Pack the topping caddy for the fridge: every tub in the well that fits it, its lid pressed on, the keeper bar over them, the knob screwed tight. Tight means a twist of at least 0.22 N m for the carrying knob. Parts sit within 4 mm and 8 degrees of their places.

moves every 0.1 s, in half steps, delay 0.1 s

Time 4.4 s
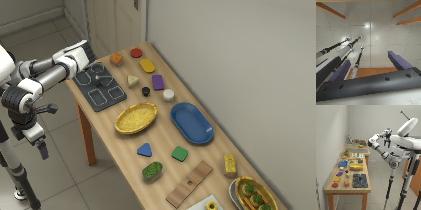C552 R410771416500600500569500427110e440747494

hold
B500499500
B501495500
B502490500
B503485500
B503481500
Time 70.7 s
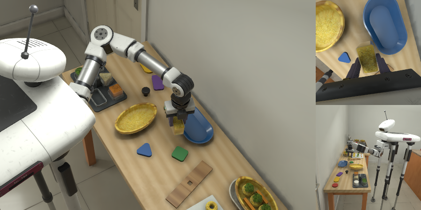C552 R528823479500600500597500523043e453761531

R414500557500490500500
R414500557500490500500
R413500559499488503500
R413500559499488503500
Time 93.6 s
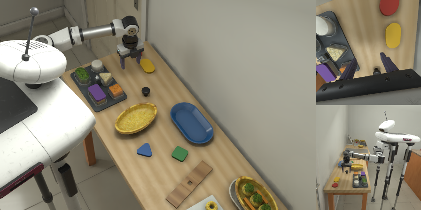C552 R482831565500600499587500549068e396778532

R567506567
R564518560502502499500
R551544548502504499500
R536568536
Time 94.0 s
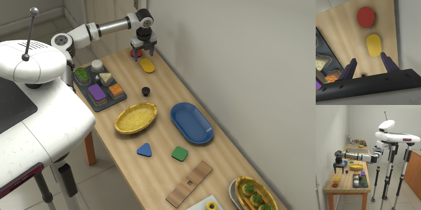C552 R496833579500600499588500547071e414780537

R518574522
R505568511501500502504
R502550504
R502530499502500499500
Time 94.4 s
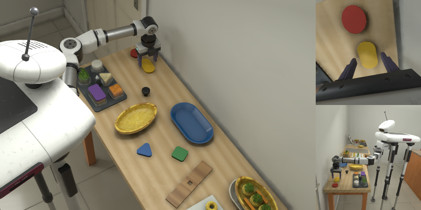C552 R500848583499600499589501546071e421787539

R500514500
R500504500500500500497
R500500500
hold
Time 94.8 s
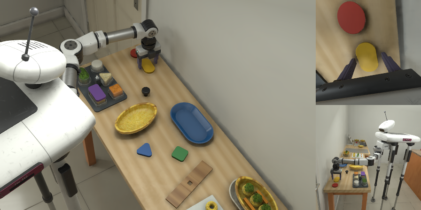C552 R500851583500600500589500546075e421789539

R498500501500500500507
R500500500
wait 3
R497502499
R497506499
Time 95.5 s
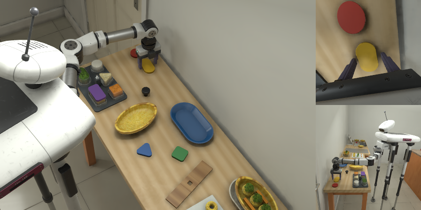C552 R500851583500600500589500546072e421789539

hold
R500504500
R500504500
hold
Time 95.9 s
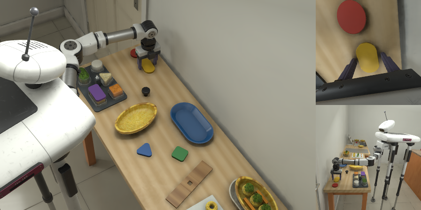C552 R499852583500600500589500546072e421790539

R499502498
R499504498
hold
hold
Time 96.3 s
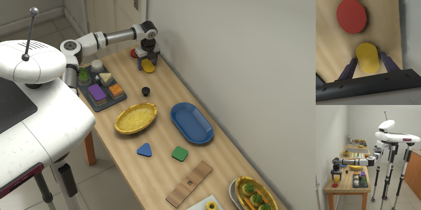C552 R499853582500600500589500546072e420790539

R499502503
hold
R499504503
R500500500
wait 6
R501500502500500500470
hold
hold
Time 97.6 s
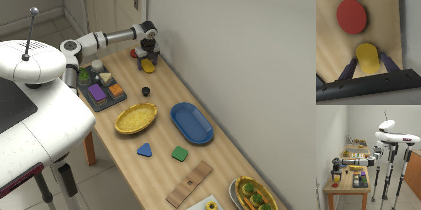C552 R499853583500600500589500546072e420790539

hold
hold
hold
hold
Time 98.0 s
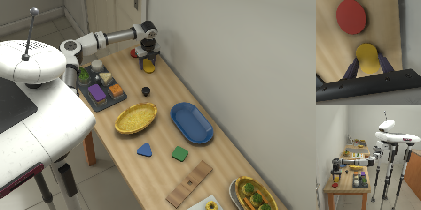C552 R499853583500600500589500546055e420790539

hold
R500490500
R500476500
R500456500
R497440499
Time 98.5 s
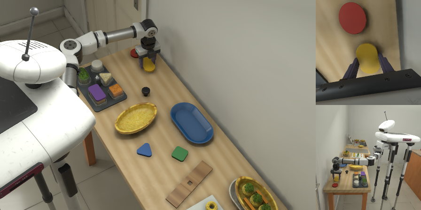C552 R499849583500600500589500546055e420789539

R487424496
R472416489
R448434481500498500500
R429458475500496500500
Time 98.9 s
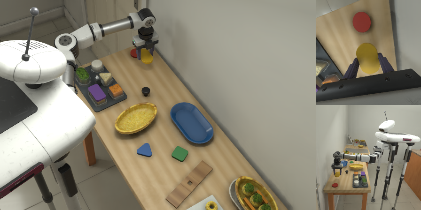C552 R495833581500600500589500546055e417781538

R416480471498496501500
R410494467498496501500
R406502469498496501500
R405502472498496501500
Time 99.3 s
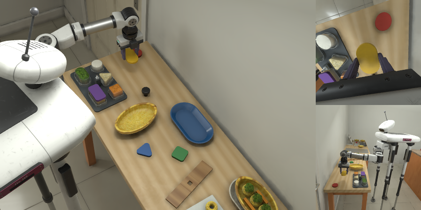C552 R476829575500600501587500549055e399777533

R404502470498496501500
R405504467500496500500
R408502468500496500500
R410500472498496501500
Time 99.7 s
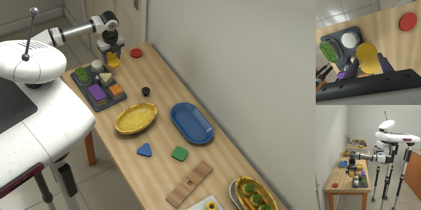C552 R456829568500600501586500551055e380777523

R408502473498496501500
R405502472498496501500
R407502471500496500500
R414506472500496500500
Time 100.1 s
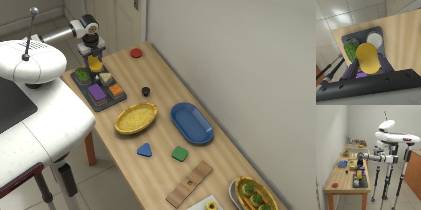C552 R435829562500600500584500554055e364778510

R438524480
R465540488498498501500
R486540494
R496528497
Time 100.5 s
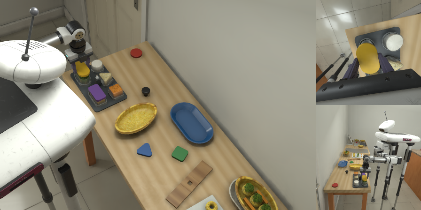C552 R424835558500600500583500556055e355781499

R500516500
R501508502
R501504502
R502504499
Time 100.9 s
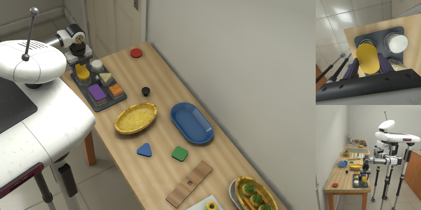C552 R424839558500600500583500556055e355783499

hold
hold
R500502500
hold
R502502499
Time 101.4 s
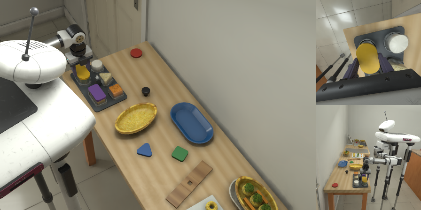C552 R424839557500600500583500556055e355784499

hold
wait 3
R498500501
hold
R497502499
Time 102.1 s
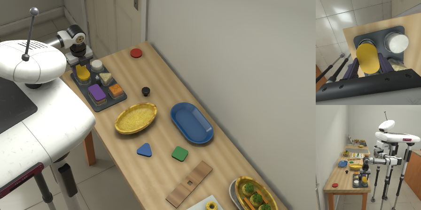C552 R424839557500600500583500556055e355784499

hold
R500502500
R501502502
R501504502
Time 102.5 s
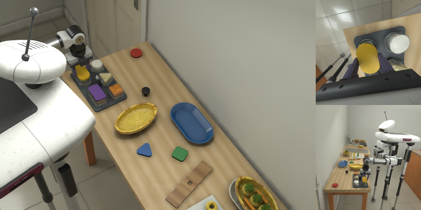C552 R424840557500600500583500556055e355784499

R500504500
R500504500
hold
R502502499
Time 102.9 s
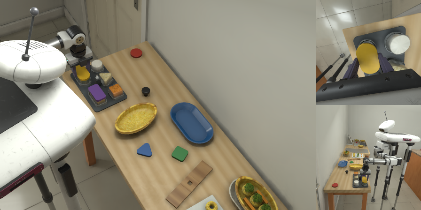C552 R424841557500600500583500556055e355784499

R502504499
hold
R500504500
hold
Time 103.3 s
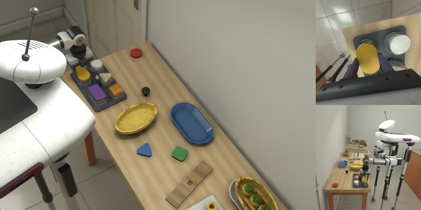C552 R424841557500600500583500556055e355785499

R500502500
R500504500
R500506500
R500500500
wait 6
R500506500
R500512500
R500516500
R500518500
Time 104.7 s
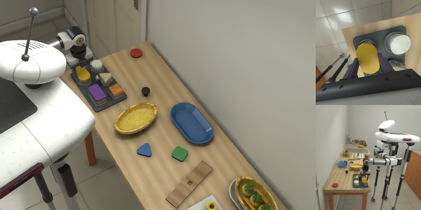C552 R424841557500600500583500556055e355785499

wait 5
R500520500
hold
hold
R500502500
R498504501500500500514
R500504500500500500511
hold
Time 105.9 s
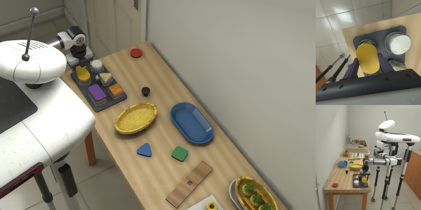C552 R424841557500600500583500556055e355785499

hold
hold
hold
hold
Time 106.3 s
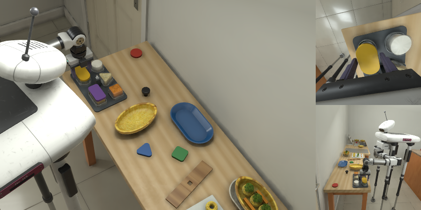C552 R424842557500600500583500556066e355785499

hold
R498490501
R497478499
R498460501
R505448506500502500504
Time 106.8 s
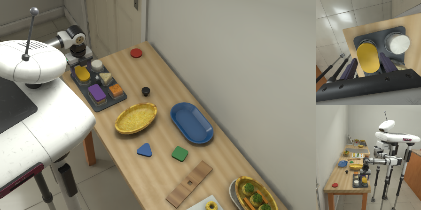C552 R424840557500600500583500556066e355784499

R532456524
R562474543500500500503
R576490553500500500500
R574498554
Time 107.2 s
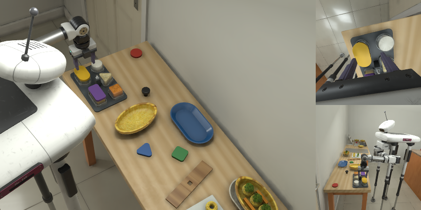C552 R430831562500600500583500555070e360779506

R574502553
R573502555
R574502559
R573502560502502499504
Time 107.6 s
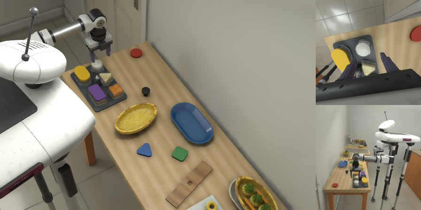C552 R447830574500600500584500555069e375778520

R574502561
R574502561500502500505
R575504556
R576504553
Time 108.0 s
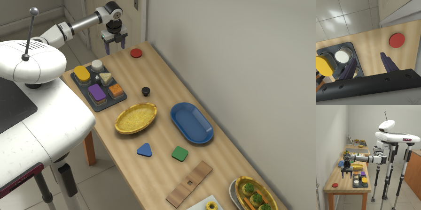C552 R463831588500600499584501554074e394779531

R576506553
R571518552
R557546545
R540568536502500499505
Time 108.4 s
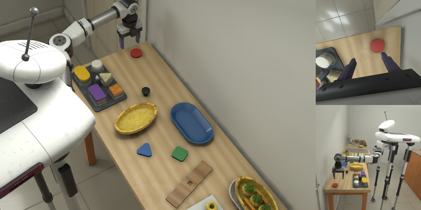C552 R479833599500600499584501554074e414781537

R521572519
R507564505
R500548500
R500530500502500499505
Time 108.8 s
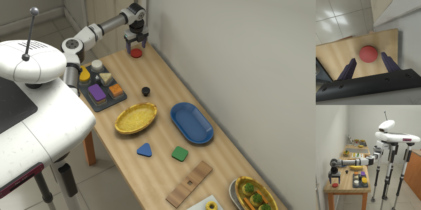C552 R485847604500600499584501554074e422788539

R500514500502500499505
R500504500500500500505
hold
R500500500500500500497
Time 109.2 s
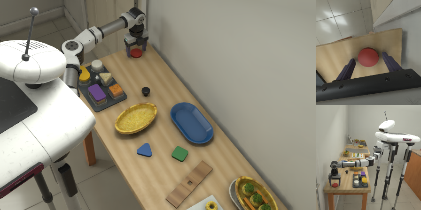C552 R485851604500600500584500554079e422790539

hold
hold
hold
hold
hold
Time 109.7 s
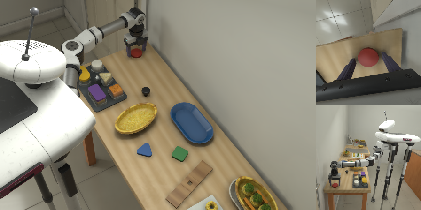C552 R485851604500600500584500554076e422790539

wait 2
R498502501
R498504501
R498504501
R500504500
R500504500
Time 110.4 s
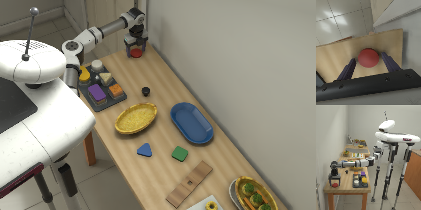C552 R485852604500600500584500554076e422790539

R500504500
R500504500
hold
R502502499
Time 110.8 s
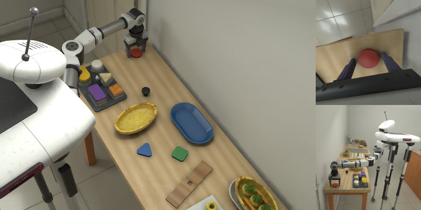C552 R485852604500600500584500554076e422791539

R502504499
R500504500
R498504501
hold
R500500500
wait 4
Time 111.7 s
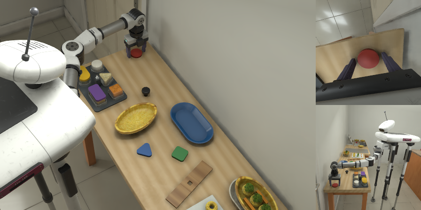C552 R485853604500600500584500554076e422791539

hold
R498500501
R498500501500500500469
hold
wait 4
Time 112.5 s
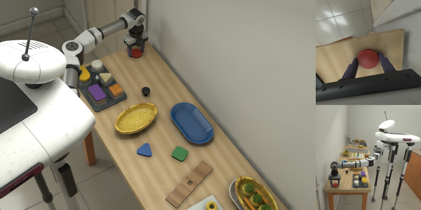C552 R485853604500600500584500554059e422791539

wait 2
R500490500
R497476499
R498458496
R496442493
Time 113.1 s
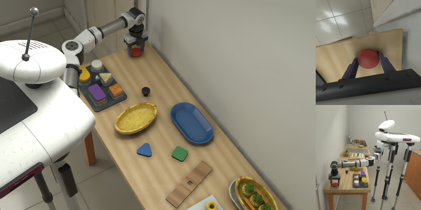C552 R485850604500600500584500554058e422790539

R481432485
R461432472
R443450462
R430474455
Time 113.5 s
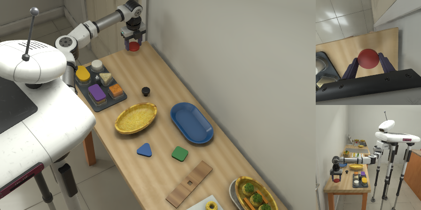C552 R480837600500600500584500554058e415782538

R424490451
R421496450498498501500
R418498449
R418498448
